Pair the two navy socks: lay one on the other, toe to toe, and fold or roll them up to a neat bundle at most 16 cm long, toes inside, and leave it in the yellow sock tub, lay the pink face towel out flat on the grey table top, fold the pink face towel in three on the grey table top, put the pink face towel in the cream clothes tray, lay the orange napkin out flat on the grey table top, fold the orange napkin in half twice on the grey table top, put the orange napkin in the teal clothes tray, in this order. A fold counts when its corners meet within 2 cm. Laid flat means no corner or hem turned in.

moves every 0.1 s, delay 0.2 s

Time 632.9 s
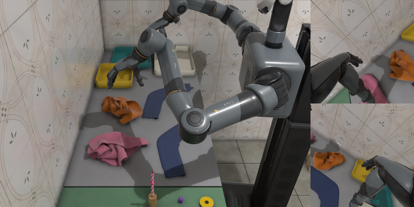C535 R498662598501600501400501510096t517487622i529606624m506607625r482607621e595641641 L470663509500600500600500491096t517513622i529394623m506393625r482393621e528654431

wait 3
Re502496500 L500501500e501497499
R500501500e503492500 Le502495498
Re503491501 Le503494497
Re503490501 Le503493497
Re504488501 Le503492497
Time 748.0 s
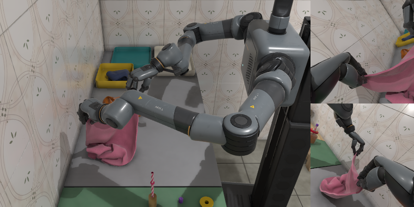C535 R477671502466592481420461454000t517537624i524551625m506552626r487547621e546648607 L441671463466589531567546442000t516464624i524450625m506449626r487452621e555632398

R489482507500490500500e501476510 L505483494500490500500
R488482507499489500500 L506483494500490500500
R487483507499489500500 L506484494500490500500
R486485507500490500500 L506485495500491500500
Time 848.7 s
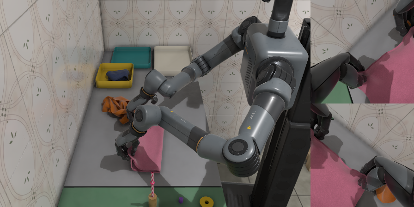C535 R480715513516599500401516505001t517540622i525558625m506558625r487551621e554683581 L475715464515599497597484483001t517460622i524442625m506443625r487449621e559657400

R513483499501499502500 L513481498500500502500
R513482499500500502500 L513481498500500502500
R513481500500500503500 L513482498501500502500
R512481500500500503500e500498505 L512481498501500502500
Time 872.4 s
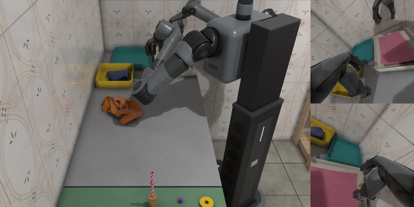C535 R528686695501600501411500546062t517508624i527586625m506586624r484586621e627676656 L500689621500600500549500413062t517492623i527414625m506414625r484414621e488684523

B497500500
B488500500
B474500500
B460500499
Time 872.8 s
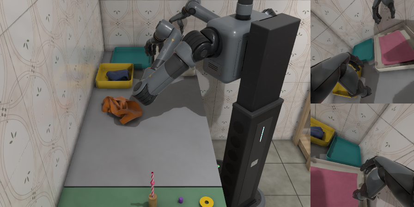C535 R529687694501600500411501546062t517508624i527586625m506586624r484586621e628676654 L500689620500600500549500413062t517492623i527414625m506414625r484414621e489684521

B449500499
B443500499
B442500500
B445500500
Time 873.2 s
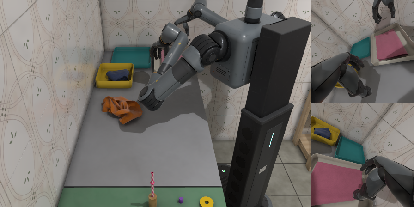C535 R539687679501600500411501546062t517508624i527586625m506586624r484586621e639676637 L511689605500600500549500413062t517492623i527414625m506414625r484414621e500684505

B453500500
B465500500
B480500500
B493500502
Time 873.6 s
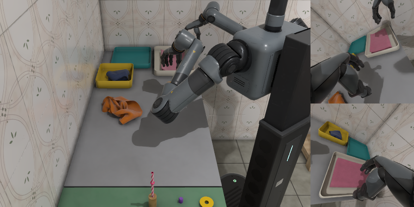C535 R552686660501600501411500546062t517508624i527586625m506586624r484586621e651676621 L524689586500600500549500413062t517492623i527414625m506414625r484414621e512684488

B500500508
B501500519
R499500499 B501500532
Le503503501 B500500543
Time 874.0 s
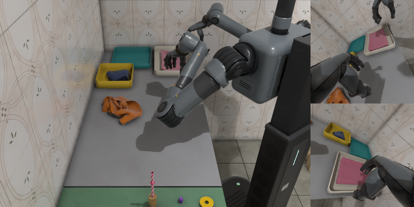C535 R551687658501600500411501545062t517508624i527586625m506586624r484586621e650676620 L524689584500600500550500414062t517492623i527414625m506414625r484414621e513684484

R499498497 L499499497 B500500552
B500500559
R499501500 L499501500 B500500566
B500500571
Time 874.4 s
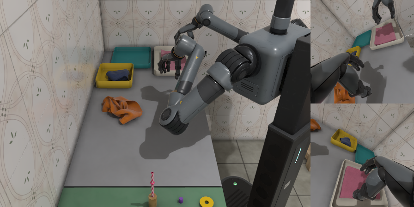C535 R533686647501600501406500533062t517508624i527586625m506586624r484586621e633676623 L515689569500600500561500421062t517492623i527414625m506414625r484414621e519685469

Le503503502 B500500576
R500499498 B500500579
B500500581
B500500582
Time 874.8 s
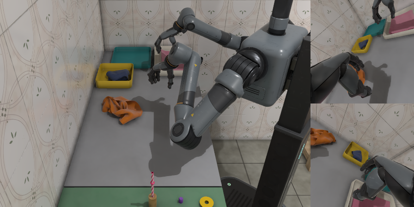C535 R502687621501600501400501509062t517508624i527586625m506586624r484586621e608676623 L505689542500600500579500438062t517492623i527414625m506414625r484414621e532686448

B500500580
R500499500 B500500576
B500500571
B500500566
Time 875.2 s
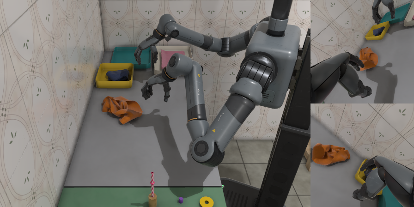C535 R482687593501600501401501488062t517508624i527586625m506586624r484586621e583676616 L501689517500600500590500456062t517492623i527414625m506414625r484414621e550686429

R501500501 B500500558
B500500549
B500500540
B500500529
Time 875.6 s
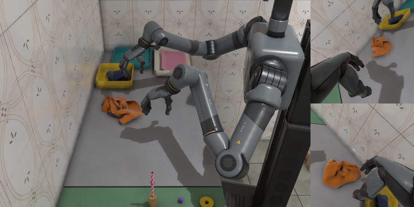C535 R468687563500600501405501468062t517508624i527586625m506586624r484586621e565676608 L502689492500600500597500475062t517492623i527414625m506414625r484414621e566686417

R500500502 Le497497498 B500500518
L500500502 B500500508
R501500502
hold
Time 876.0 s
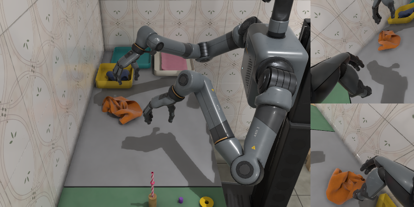C535 R466687554500600501407501462062t517508624i527586625m506586624r484586621e559676604 L504689485500600500598500482062t517492623i527414625m506414625r484414621e571685413

hold
hold
hold
hold
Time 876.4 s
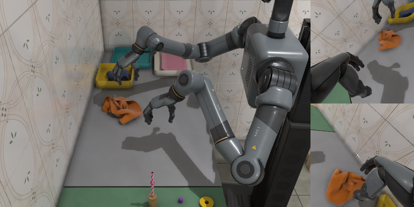C535 R466686554500600501407501462062t517508624i527586625m506586624r484586621e559676605 L504689485500600500598500482062t517492623i527414625m506414625r484414621e571685413

hold
hold
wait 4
R498500501501497501500t500502500i500499500m500498500r500497500 L499500501500502500500t500497500i500503500m500502500r500502500
R495500502502494501500t500507500i499493500m500492500r501492500 L496500501500504500500t500491500i499508500m500508500r501508500
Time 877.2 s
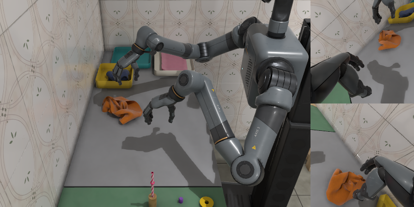C535 R466687554500600501407501462062t517508624i527586625m506586624r484586621e559676605 L504689485500600500598500482062t517492623i527414625m506414625r484414621e571685413

R491501504504491502500t500511500i499489500m500488500r501488500 L493502502500506501500t500487500i499512500m500512500r501512500
R488503505505488503500t500511500i499489500m500489500r501494500 L491504503501508501500t500496500i500502500m500501500r501506500
R488506506506486503500t500503500i500498500m500499500r500496500 L490505503501509501500t501488498i500506499m500503499r500505500
R489508505506486503500t501513498i500493499m500497500r500497500 L489506504501510501500t500499500i500504500m500504500r500503500
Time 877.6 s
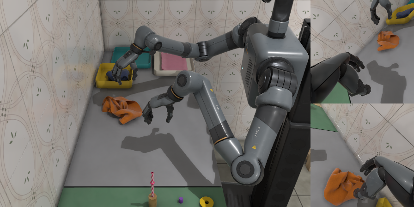C535 R462687556497600506413500450043t517517624i526576625m506575624r485576621e557674605 L501690486499600501596501473043t517483624i526423625m506423625r485424621e571684413

R489509504506486504500t500502500i500498500m500499500 L488507506501510502500t500498500m500505500
R490511504506486504500t500505499i500494499m500497500 L488508507501509502500i500500501m500500501
R491512504506486503500t499496500i500501500m500499500 L487509507500509501500t500489498i500505499m500502499
R492513503506486503500i500501500 L486510507500509501500t499500500i500501500m500501500
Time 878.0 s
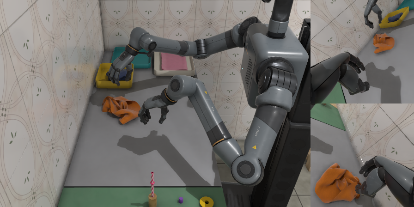C535 R458691558491599513424501435033t517524623i526572625m506574624r485573621e556671605 L497693488498600502592503461037t517480623i526427625m506426624r485427621e570684413

R492515502506486503500 L486511508501510501500t500497500i500504500m500503500
R492516502506486503500 L486512509501510502500t500505501i500498500m500501500
R493518501505487503500 L485512510501510502500
R494521501503489504500 L485514511501511501500i500498500
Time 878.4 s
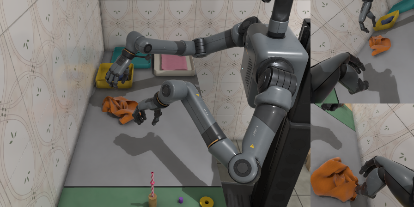C535 R454697559483597520439505421036t517520623i526573625m506573624r485573621e554670605 L491697491497600502585504448032t517476623i526429625m506427625r485427621e567683414

R494526501503491503500 L485516513501512501500
R495529501503492503500 L485517514501512501500
R496523500502494503500 L488514511501509501500
R499517500501496502500 L493510508501506501500
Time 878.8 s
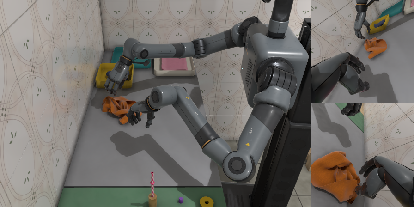C535 R451707560475594522452508412036t517520623i526573625m506573624r485573621e554671603 L484704496496600504575506434035t517479623i526427625m506428624r485427621e563683417

R500508500 L497505505
hold
R500499500500500500500 L500500500500500500500
hold
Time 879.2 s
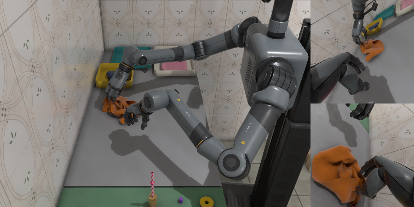C535 R450713560472593522457508410036t517520623i526573625m506573624r485573621e555673603 L481707499495600505570507429035t517479623i526427625m506427624r485427621e561683418

R500501500
R501503500
R502505500
R502506499
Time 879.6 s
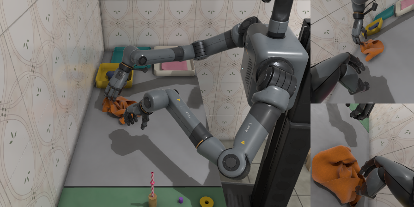C535 R450713560472594522457508410036t517520623i526573625m506573624r485573621e555673603 L481707499495600505570507429035t517479623i526427625m506427624r485427621e561683418

R502506499
R502506500
R502506500
hold
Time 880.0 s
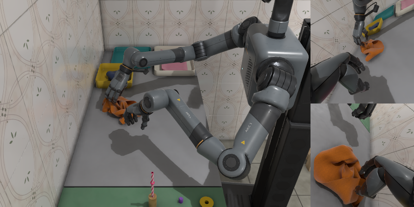C535 R451716560472594522457508410036t517520623i526573625m506573624r485573621e555674603 L481707499495600505570507429035t517479623i526427625m506427624r485427621e561683418

hold
R500500500
hold
Rt500502500i500498500m500497500r500498500
R501500501499500501500t500504500i500495500m500495500r500496500
R502499503498500501500r500496500
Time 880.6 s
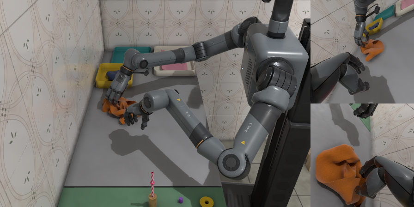C535 R451717560472593521457508410034t517521623i526572625m506572624r485572621e556674603 L481707499495600505570507429035t517479623i526427625m506427624r485427621e561683418

R503499504497500501500t500504500i500496500m500497500r500496500
R502498503497500502500m500498500
R502499503498500502500t500503500i500498500r501494500
R502499503498500501500t500500501i500499500r500499500
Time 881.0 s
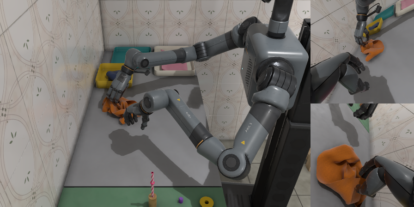C535 R452717561470594518456503410026t517525623i525568625m506568624r486568621e558675604 L481707499495600505570507429035t517479623i526427625m506427624r485427621e561683418

Rt500502500i500498500m500499500r500497500
Rt501508498i500495499m500497499r500496500
Rt500501500i500501500m500501500r500502500
Rm500501500
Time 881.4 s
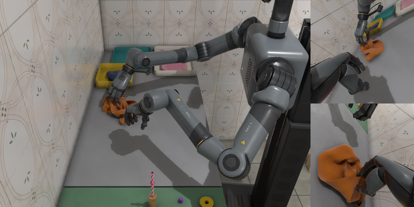C535 R452716561469594516456501410021t517528623i525565624m506566624r486564621e559676605 L481707499495600505570507429035t517479623i526427625m506427624r485427621e561683418

hold
hold
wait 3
R500502499498500501500
R501505500497501502500
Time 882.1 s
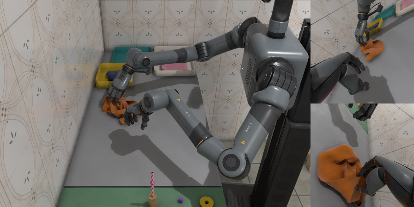C535 R452716561469594516456501410024t517527624i525567625m506567624r486567621e559676605 L481707499495600505570507429035t517479623i526427625m506427624r485427621e561683418

R501506501496501502500
R501505501496501502500
R501503501496502502500
R502502501496502502500
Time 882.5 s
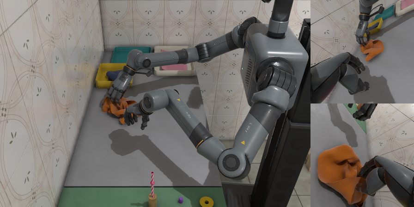C535 R452718561467594512456496411024t517527624i525567625m506567624r486567621e561678606 L481707499495600505570507429035t517479623i526427625m506427624r485427621e561683418

R502500503497501502500
R502499504
hold
R501500501
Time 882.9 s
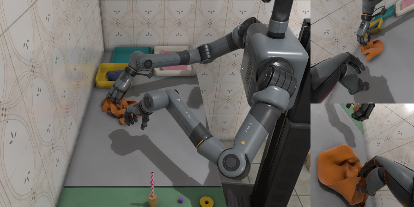C535 R453719562465593508454490412024t517527624i525567625m506567624r486567621e564679607 L481707499495600505570507429035t517479623i526427625m506427624r485427621e561683418

hold
hold
hold
R500500500499500500500
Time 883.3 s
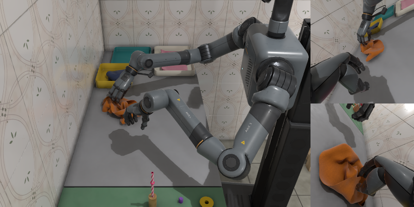C535 R453719562465593508454490412024t517527624i525567625m506567624r486567621e564679607 L481707499495600505570507429035t517479623i526427625m506427624r485427621e561683418

Rt500505500i500496500m500496500r500496500
R500501501
R501501502t500505500i500495500m500496500r500496500
R501501502t500505500i500495500m500496500r500496500
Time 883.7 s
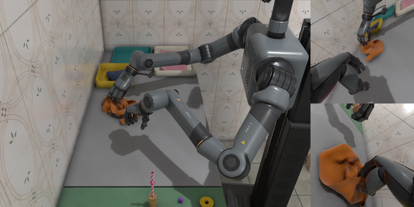C535 R453719562465593508454490412018t517530624i525564625m506564624r486565621e564679607 L481707499495600505570507429035t517479623i526427625m506427624r485427621e561683418

Rt500504500i500495500m500496500r500496500
R500501501t500504500i500495500m500496500r500496500
Rt500505500i500495500m500496500r500496500
Ri500495500m500496500r500496500
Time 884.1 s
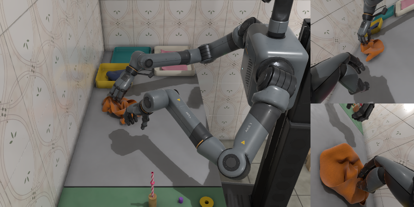C535 R453719563465593508454490412007t517536624i524558625m506559624r486560621e564679607 L481707499495600505570507429035t517479623i526427625m506427624r485427621e561683418

Rt500505500i499495500m500495500r500496500
Rt500505500i499494500m500495500r500495500
Rt500505500i499494500m500495500r500495500
Rt500506500i499494499m500495500r500495500
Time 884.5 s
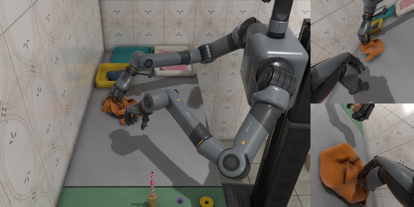C535 R453719563465593508454490412000t517540624i524553626m506553625r487554621e564679607 L481707499495600505570507429035t517479623i526427625m506427624r485427621e561683418

Rt500506499m500495500r500495500
Rt501506498i500496499m500499499r500495500
Rt502519493i499489496m500495497
Rt504529488i499484493m500492496
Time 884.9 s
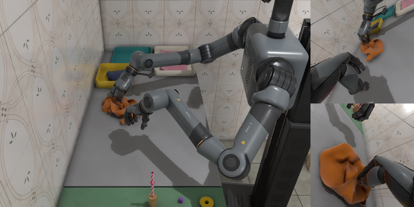C535 R453719563465593508454490412000t516542625i524550625m506551625r487549621e564679607 L481707499495600505570507429035t517479623i526427625m506427624r485427621e561683418

Rt505533484i498481491m500490495
Rt506531485
Rt506530485
hold
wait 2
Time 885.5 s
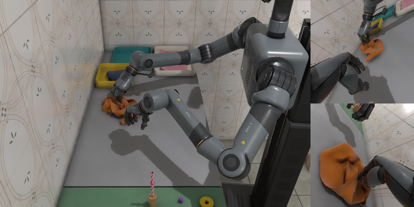C535 R453719563465593508454490412000t515546623i524549625m506551625r487547621e564679607 L481707499495600505570507429035t517479623i526427625m506427624r485427621e561683418

R501495501500502499500
R502490502500503497500
R503486504500504495500
R504485504500505494500
R504485504500506494500
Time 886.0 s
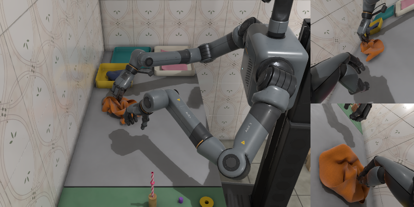C535 R454716564469595509450492414000t515546623i524549625m506551625r487547621e564678608 L481707499495600505570507429035t517479623i526427625m506427624r485427621e561683418

R505486505499507494500
R507486506498507494500
R509488506498508495500
R509491506499507495500t502497500i500501500m500500499r500504500
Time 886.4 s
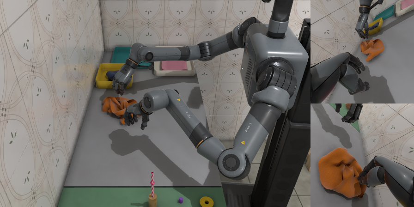C535 R457709567479597510440496420000t515546623i524549625m506551625r487547621e563676609 L481707499495600505570507429035t517479623i526427625m506427624r485427621e561683418

R508493505499505496500t502496500i500502500
R504496503499503498500
Rt502509497i500495498m500497499
R500500500t504524490i499486494m500493497r500501500
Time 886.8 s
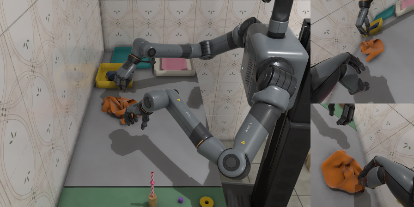C535 R460707568484598510435497424000t516542624i524552625m506552624r487551621e565676611 L481707499495600505570507429035t517479623i526427625m506427624r485427621e561683418

Rt504525489
Rt503514495i499491497m500495498
Rt503510496i499493497m500496498
Rt502508497i499494497m500497498
Rt502506498i500495498m500497499
Rt503512495i499492497m500496498
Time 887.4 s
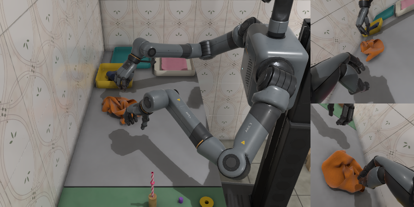C535 R460707568484598510435497424000t516544623i524551625m506551625r487552621e565676611 L481707499495600505570507429035t517479623i526427625m506427624r485427621e561683418

Rt503515494i499490496m500495498
Rt502512496i499492497m500496498
Rt503513495i499491496
Rt503511496i499492497
Rt502509496i499493497m500497498
Rt502510496m500496498
Rt502511496i499492497
Rt503518492i499488495m500494497
Rt503518493i499489495
Rt503515494i499490496m500495498
Rt503515494
Rt503513495i499491497
Rt503511496i499492497m500496498
Rt503509497i499493497
Rt502508497i500494497m500497498
Rt502509497
Rt502511496i499492497m500496498
